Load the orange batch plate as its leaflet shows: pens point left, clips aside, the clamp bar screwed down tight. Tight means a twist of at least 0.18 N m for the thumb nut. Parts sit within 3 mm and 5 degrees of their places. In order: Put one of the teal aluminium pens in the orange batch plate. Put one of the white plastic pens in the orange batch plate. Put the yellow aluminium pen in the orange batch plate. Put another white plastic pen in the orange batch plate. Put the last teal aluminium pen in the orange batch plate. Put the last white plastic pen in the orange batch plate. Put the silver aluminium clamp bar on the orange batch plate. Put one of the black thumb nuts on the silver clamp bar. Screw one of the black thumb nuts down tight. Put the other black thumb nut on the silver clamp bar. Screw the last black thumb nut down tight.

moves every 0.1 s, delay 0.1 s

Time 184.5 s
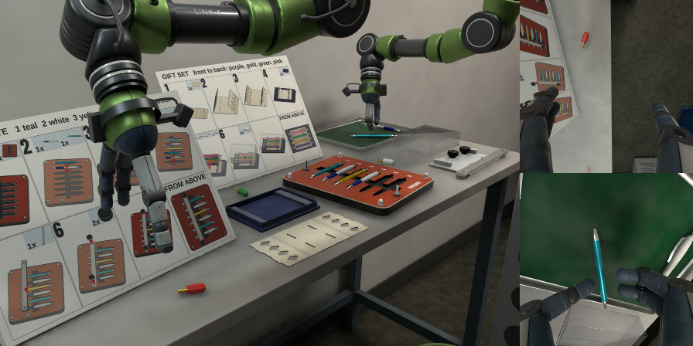C521 R586607627512599508531488594024t500479630i512520630m488520631e644533578 L462570390500600500557500418126t500575645i512426647m488426647e525510450

Rt500505497i500496498m500496498
Rt500502499i500499499m500499499
Rt500503499i500497499m500497499
Rt500498502i500501501m500501501
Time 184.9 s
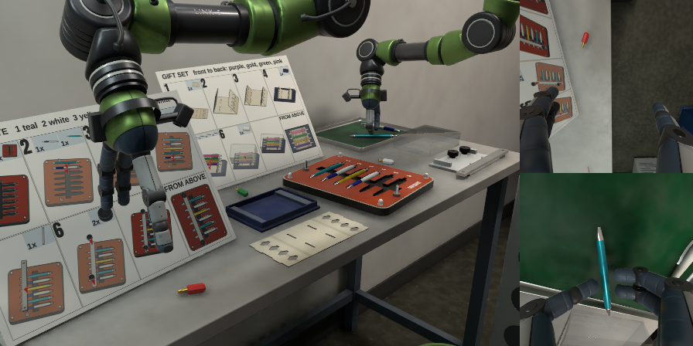C521 R586611626512599509530488595016t500483628i512516629m488516629e644533578 L462570390500600500557500418126t500575645i512426647m488426647e525510450

Rt500501500i500499500m500499500
R501500500t500499501i500501501m500501501
R501503500499500500500i500500501m500500501
R501507500
R500510500498500500500
R501512500
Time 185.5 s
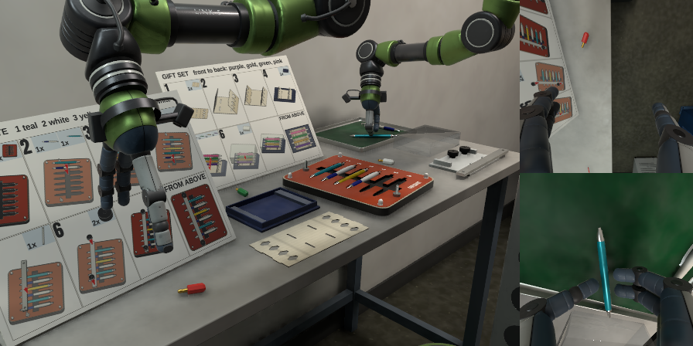C521 R586612626512599508530489595018t500482629i512517631m488517631e644533578 L462570390500600500557500418126t500575645i512426647m488426647e525510450

R501510501
R501509501
R500506500
R500504500
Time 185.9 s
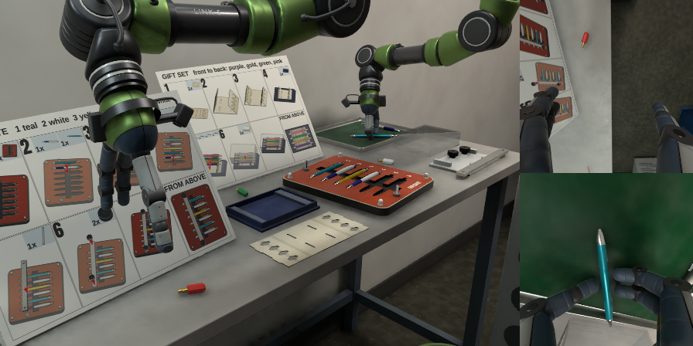C521 R586615626512599507530490595017t500482629i512517631m488517631e642532580 L462570390500600500557500418126t500575645i512426647m488426647e525510450

hold
R501503500t500499502
hold
Rt500498503
Rt500497503
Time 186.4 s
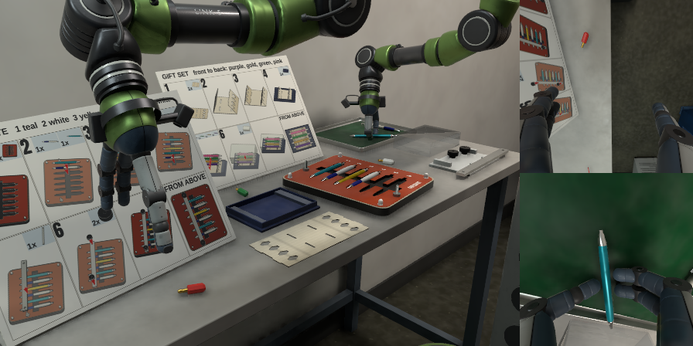C521 R586615626511599507530490595016t500484628i512517631m488517631e642532580 L462570389500600500557500418126t500575645i512426647m488426647e525510450

hold
Rt500501503i500496500m500496500
Rt500503502i500495500m500495500
Ri500495500m500495500
Rt500504501i500495500m500495500
Rt500499500i500499499m500499499
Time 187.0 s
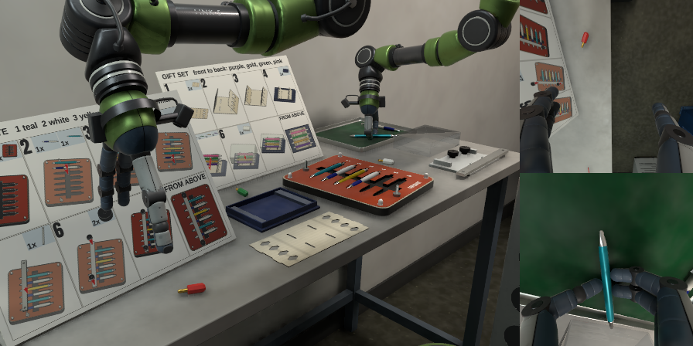C521 R585615626511599507530490595009t500487628i512513631m488513631e642532580 L462570389500600500557500418126t500575645i512426647m488426647e525510450

Rt500501499i500498498m500498498
hold
Rm500497499
Rt500501501
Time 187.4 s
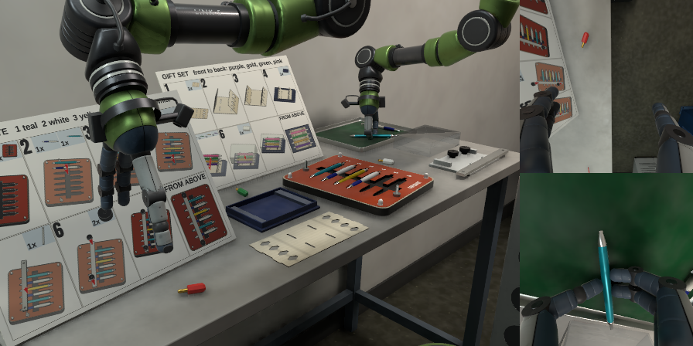C521 R585616626511599507530490595008t500488627i512512630m488512630e642532580 L462570390500600500557500418126t500575645i512426647m488426647e525510450

hold
hold
R502499500
R501495501
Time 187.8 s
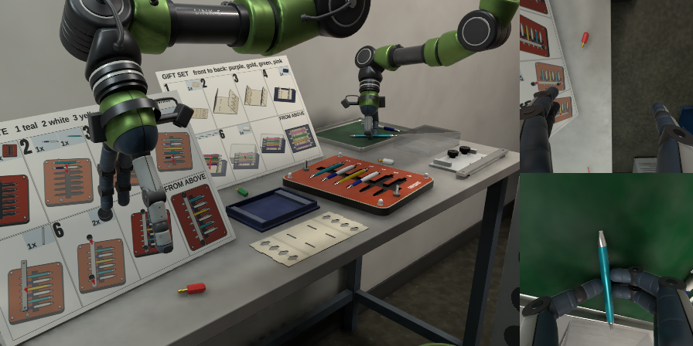C521 R585616626511599507530490595008t500488628i512512630m488512631e642532580 L462570389500600500557500418126t500575645i512426647m488426647e525510450

R501491501
R500487501
R500488501
Rt500503499i500498500
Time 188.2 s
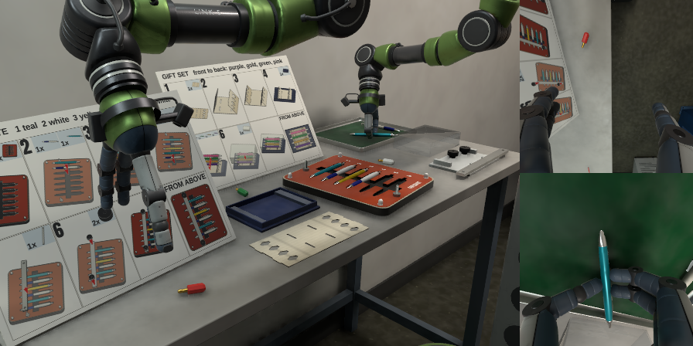C521 R585614626512599507530490595008t500487629i512512630m488512631e642532580 L462570390500600500557500418126t500575645i512426647m488426647e525510450

hold
hold
hold
hold
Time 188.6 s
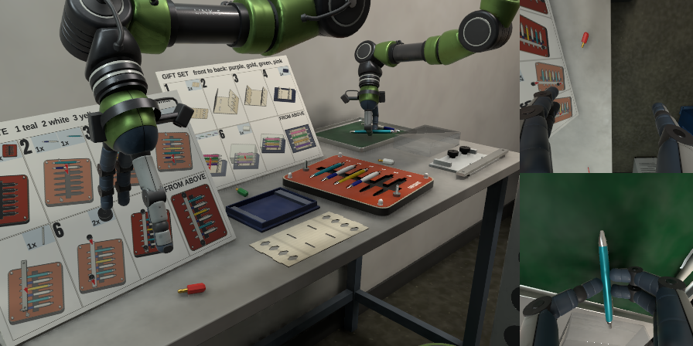C521 R585612626512599507530490595008t500487629i512512631m488512631e643532579 L462570390500600500557500418126t500575645i512426647m488426647e525510450

R501490493499499501500
R499480483498498501500
R496471467498494502500
R492468452499490502500
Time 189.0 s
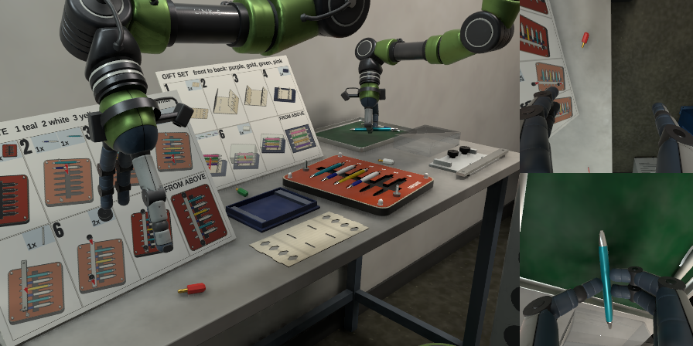C521 R585609624511599506529491595008t500487629i512512631m488512631e643532578 L462570390500600500557500418126t500575645i512426647m488426647e525510450

R487472441500486502500
R484479434500482502500
R483488431500480502500
R484494428500479502500
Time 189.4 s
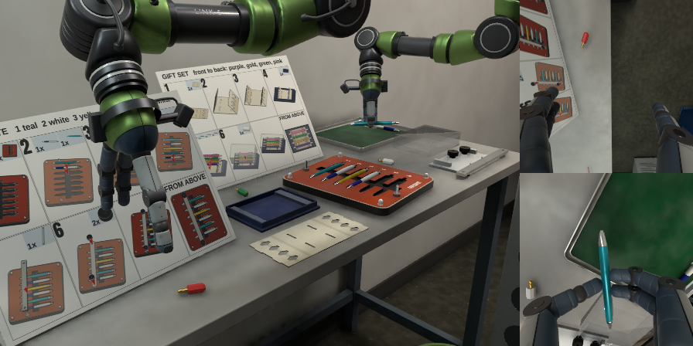C521 R580600606508599508514491599008t500487629i512512631m488512631e648535570 L462570389500600500557500418126t500575645i512426647m488426647e525510450

R484498426500478501500t500503498
R484501424500477501500
R481502425500476501500
R480502426499476502500
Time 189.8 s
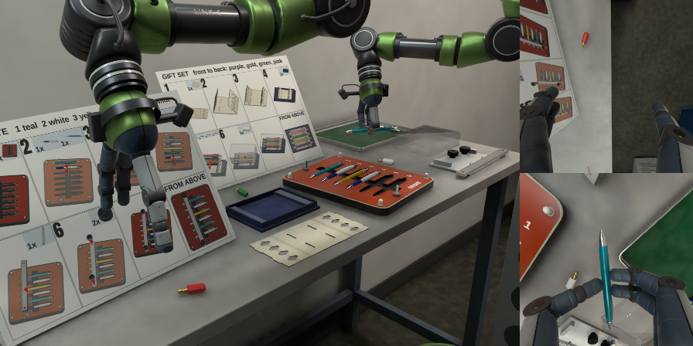C521 R574600583505599510491490599008t500488629i512512631m488512631e651535564 L462570390500600500557500418126t500575645i512426647m488426647e525510450

R477501427499476502500
R476501427499477503500
R479501426500477503500
R483502425500477503500
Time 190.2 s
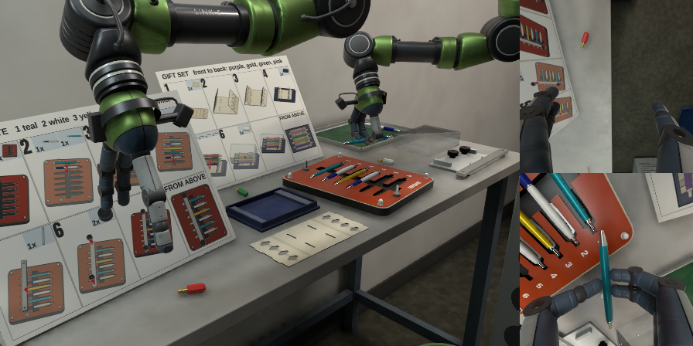C521 R567600561500599511466489594007t500488629i512512631m488512631e647535561 L462570390500600500557500418126t500575645i512426647m488426647e525510450

R489504424499477503500
R495507425499477503500
R501513429499476503500
R505518435500476503500
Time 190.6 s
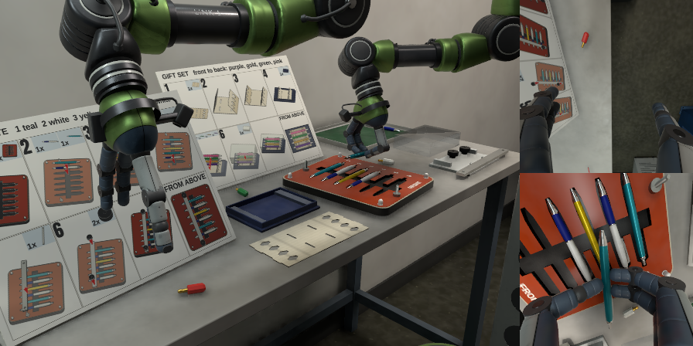C521 R563602537495599511445488582007t500488629i512512631m488512631e642534557 L462570390500600500557500418126t500575645i512426647m488426647e525510450

R508520448501479502500
R508517462501483502500
R506511478500489501500
R504506490
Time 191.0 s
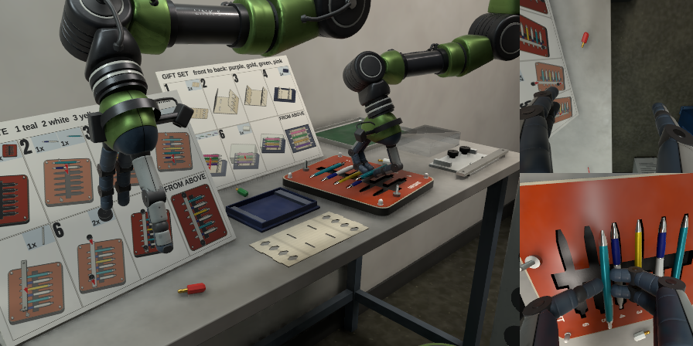C521 R564608521490599511428485568007t500488629i512512631m488512631e639533552 L462570390500600500557500418126t500575645i512426647m488426647e525510450

hold
hold
hold
R504503499501500502500
R506506498503499504500
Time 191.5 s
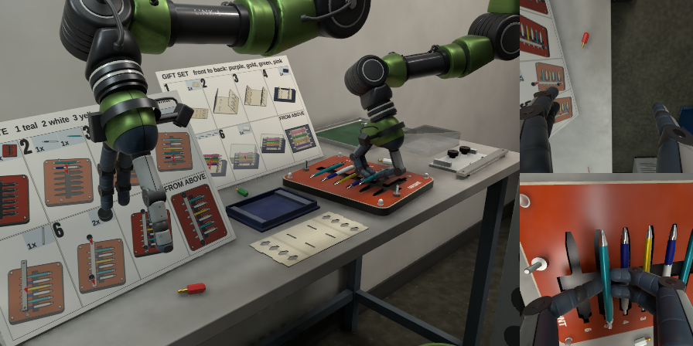C521 R564609520489599510426486566007t500488629i512512631m488512631e638533552 L462570390500600500557500418126t500575645i512426647m488426647e526510450

R506508498
R505507499
hold
R502502500
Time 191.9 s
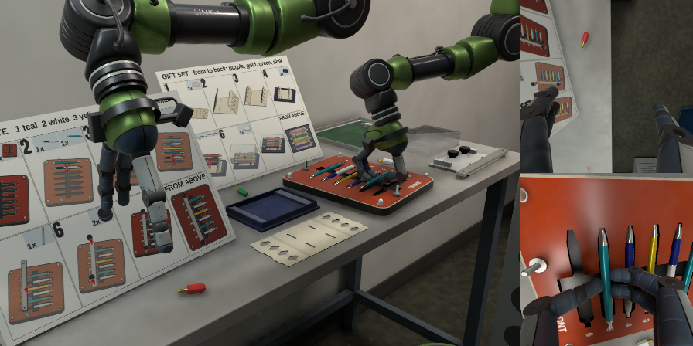C521 R565611519486598512426482565007t500488629i512512631m488512631e640533552 L462570390500600500557500418126t500575645i512426647m488426647e525510450

hold
hold
hold
Rm500499499
Rt500501500i500499500m500499500
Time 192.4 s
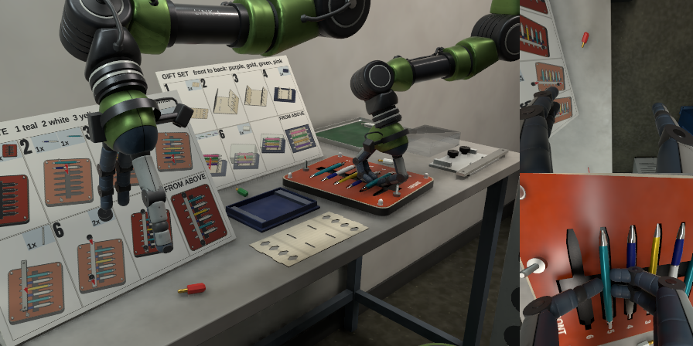C521 R566611519486598512426481565007t500488629i512512631m488512631e640533552 L462570390500600500557500418126t500575645i512426647m488426647e525510450

Rt500499500i500501500m500501500
Rt500498500i500502500m500502500
Rt500496500i500504500m500504500
Ri500504500m500504500
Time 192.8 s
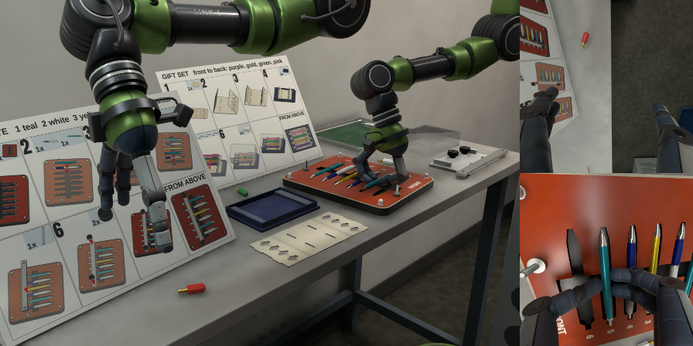C521 R566611519486598512426481565009t500487629i512513631m488513631e640533552 L462570390500600500557500418126t500575645i512426647m488426647e525510450

Rt500497501
hold
Rt500499500
Rt500499500
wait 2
R502495500
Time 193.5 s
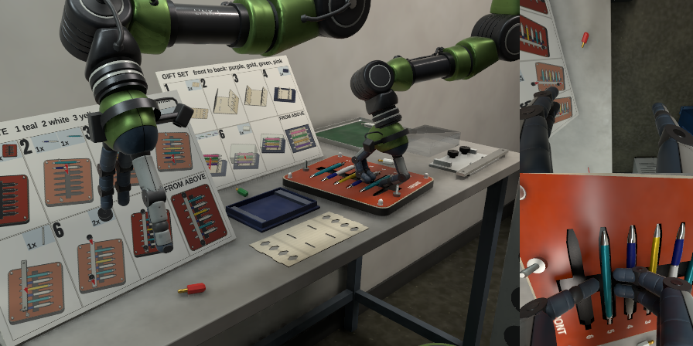C521 R566611519486598512426481565018t500482629i512517631m488517631e640533552 L462570390500600500557500418126t500575645i512426647m488426647e525510450

R502490500
R502481500
R503474503500499501500
R503470518501497502500
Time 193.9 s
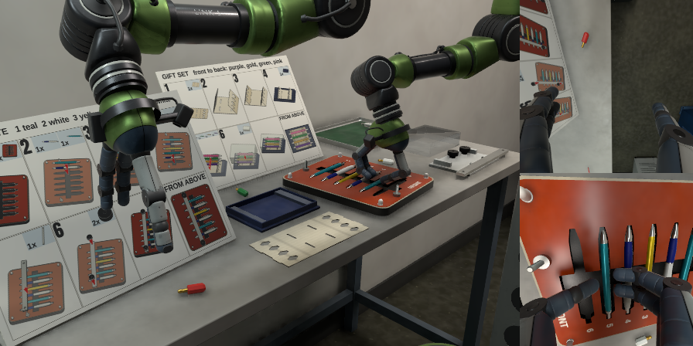C521 R566608519486598512426481565018t500482629i512517631m488517631e641534552 L462570390500600500557500418126t500575645i512426647m488426647e525510450

R505472536503494503500
R506479554504492504500
R506487564505492505500
R506492570505492505500
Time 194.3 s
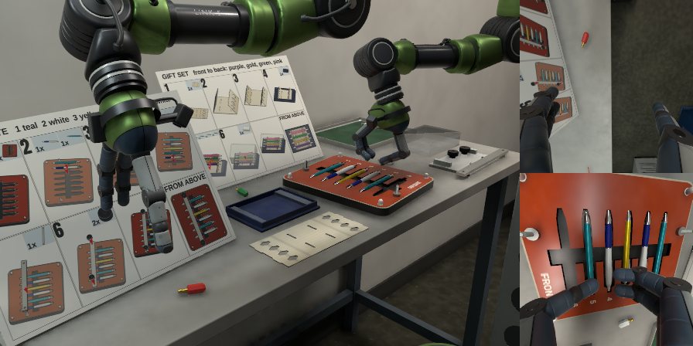C521 R567600530482597513423478560018t500482629i512517631m488517631e646535555 L462570390500600500557500418126t500575645i512426647m488426647e525510450

R506494572505493506500
R506495573504492507500
R506496574504491507500
R507496573504490507500
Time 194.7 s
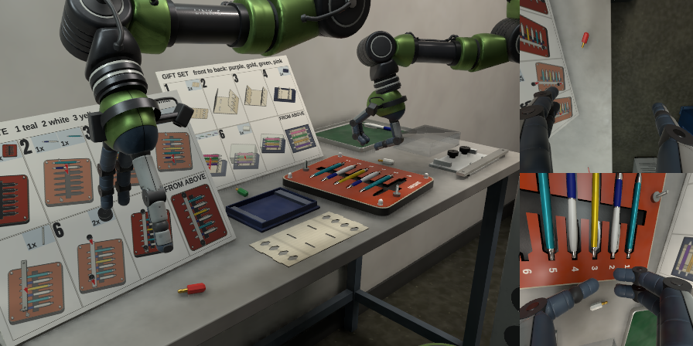C521 R568598552474595515420470552018t500482629i512517631m488517631e654536558 L462570390500600500557500418126t500575645i512426647m488426647e525510450

R509496572504489507500
R513496571503487506500
R518496571503485505500
R523498571504482503500
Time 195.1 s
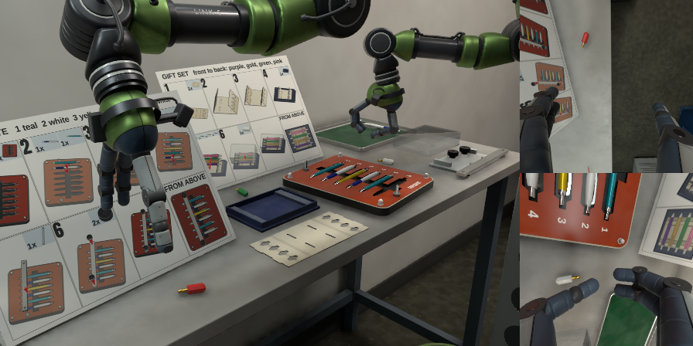C521 R571597575466593514416463541018t500482629i512517631m488517631e660536560 L462570390500600500557500418126t500575645i512426647m488426647e525510450

R526499570504480501500
R525500568505478498500
R522501567505476496500
R518503565505475494500
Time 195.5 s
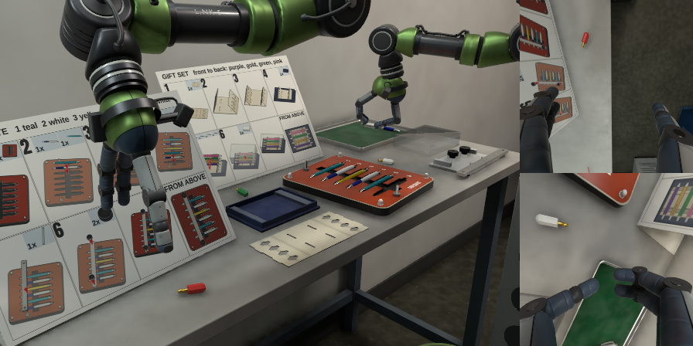C521 R578596596462592509410461521018t500482629i512517631m488517631e662536559 L462570390500600500557500418126t500575645i512426647m488426647e525510450

R517505564504475492500
R517506562503475490500
R519506560502475489500
R522506556501475488500
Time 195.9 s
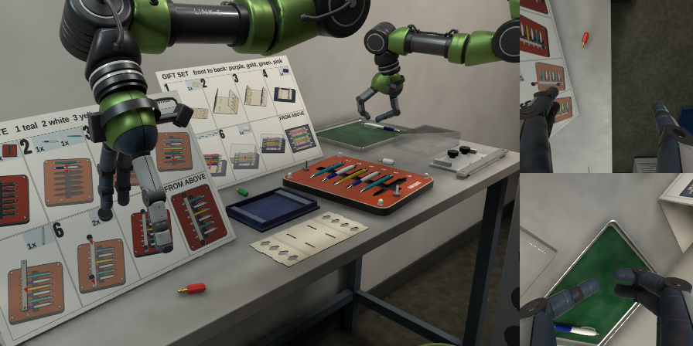C521 R583598615468595502405468495018t500482629i512517631m488517631e656536563 L462570390500600500557500418126t500575645i512426647m488426647e525510450

R526506551500476488500
R529508547499476489500
R530510543499476489500
R528513541500475491500
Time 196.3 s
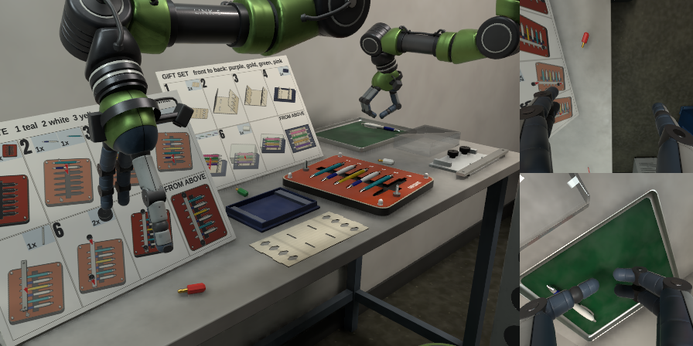C521 R591600631480598494407479470018t500482629i512517631m488517631e650535570 L462570390500600500557500418126t500575645i512426647m488426647e525510450

R525515540501474493500
R520517539503474495500
R517517538504474497500
R513515531505478498500
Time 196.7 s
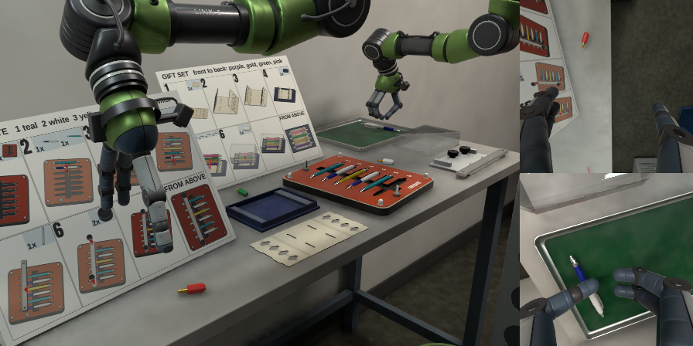C521 R598605643489599491417486446018t500482629i512517631m488517631e647534575 L462570390500600500557500418126t500575645i512426647m488426647e525510450

R510512524504482499500
R507508514
R504504507502494500500
hold
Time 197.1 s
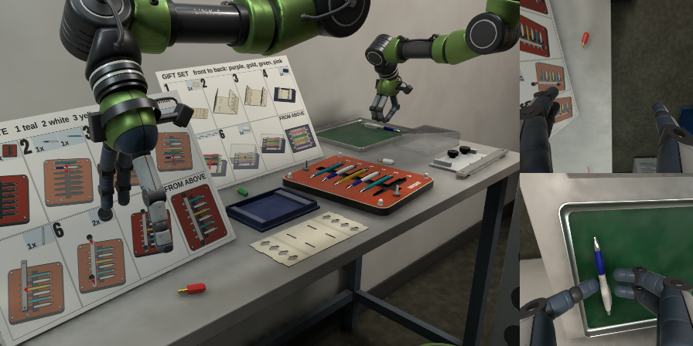C521 R601609650492599492428489431018t500482629i512517631m488517631e647533578 L462570390500600500557500418126t500575645i512426647m488426647e525510450

hold
hold
R501505500501498499500
R501511501501496499500
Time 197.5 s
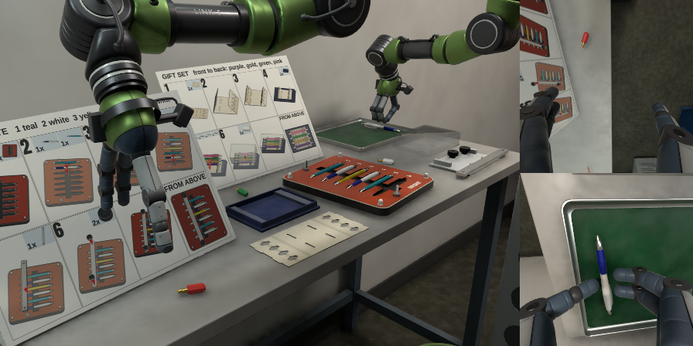C521 R601609651492599493429490430018t500482629i512517631m488517631e647533578 L462570390500600500557500418126t500575645i512426647m488426647e525510450

R501515501501496499500
R502516501
R502513500
R502511500
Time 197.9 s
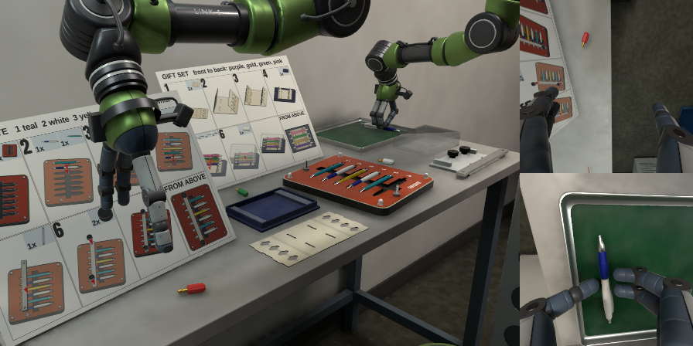C521 R601613651494600493432491427018t500482629i512517631m488517631e646533578 L462570390500600500557500418126t500575645i512426647m488426647e525510450

R501508501
R500507501
hold
hold
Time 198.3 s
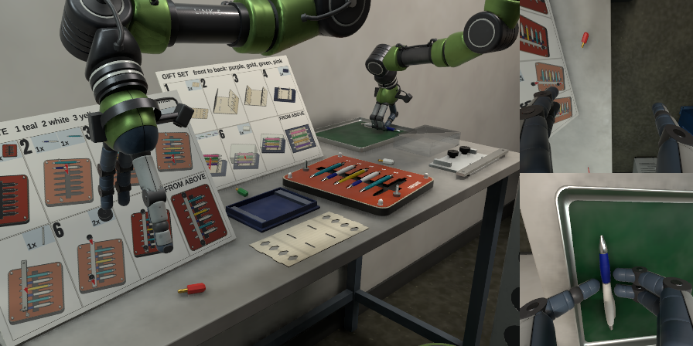C521 R602616651494600494432491427016t500484628i512517631m488517631e646533579 L462570389500600500557500418126t500575645i512426647m488426647e525510450

Rt500498502
Rt500497503
hold
Rt500496504
Rt500501503i500495500m500495500
R501503499t500502502
Rt500503502i500494500m500494500
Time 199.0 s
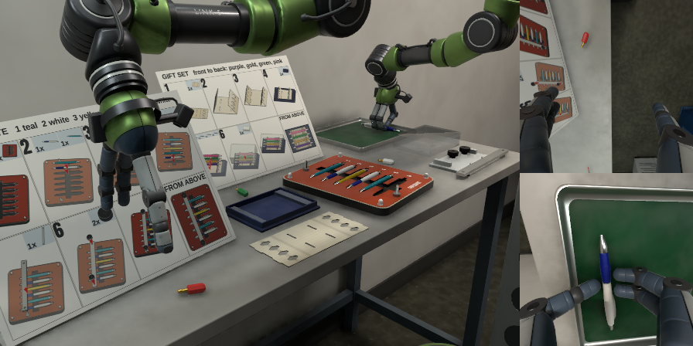C521 R601616651494600494432492427015t500484628i512516631m488516631e646533579 L462570389500600500557500418126t500575645i512426647m488426647e525510450

Rt500503501i500494499m500494499
Rt500498501i500494499m500499499
Rt500499501i500499499m500498499
R502503498t500501500i500499498m500498498
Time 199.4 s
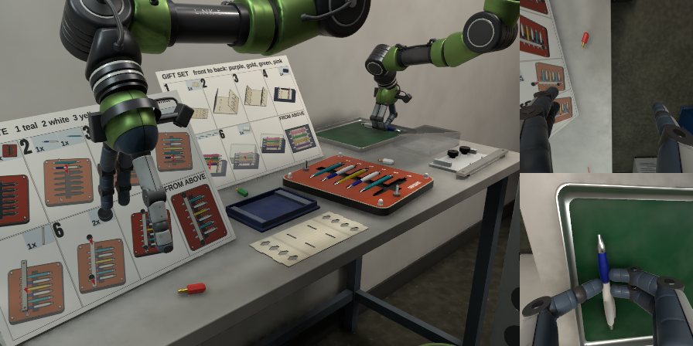C521 R601616652494600494432492427007t500487628i512511631m488511631e646533579 L462570390500600500557500418126t500575645i512426647m488426647e525510450

R502503498
Ri500498499
hold
hold
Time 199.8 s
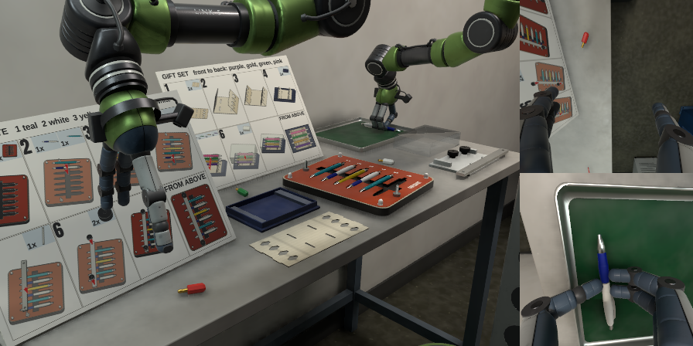C521 R601616651494600494432492427007t500487628i512511630m488511630e646533579 L462570390500600500557500418126t500575645i512426647m488426647e525510450

R502501498498500498500
R503498497496500496500
R506496494494500493500
R509494491493500493500
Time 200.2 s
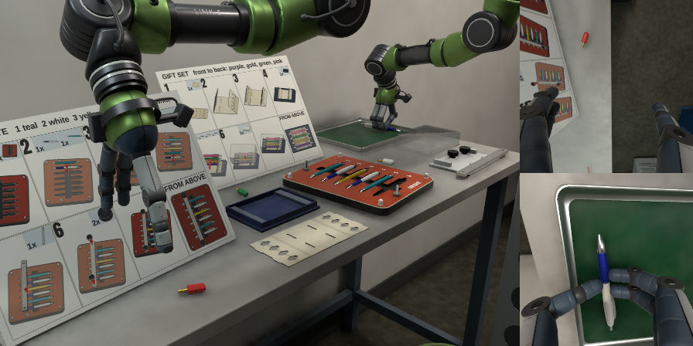C521 R601616651495600493432492427007t500487628i512511631m488511630e645532580 L462570390500600500557500418126t500575645i512426647m488426647e525510450

R514494487493500493500
R517494483495500495500t500503498m500498500
R520496481
R521498480
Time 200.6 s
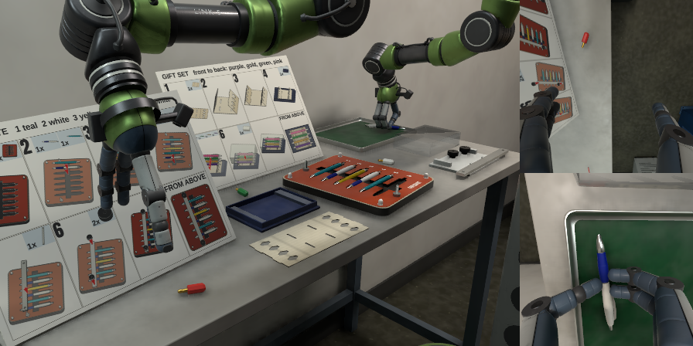C521 R605614648503599486431492428007t500487629i512511631m488511630e645532580 L462570390500600500557500418126t500575645i512426647m488426647e525510450

R519500481
R517501484
R512502488
R509503492
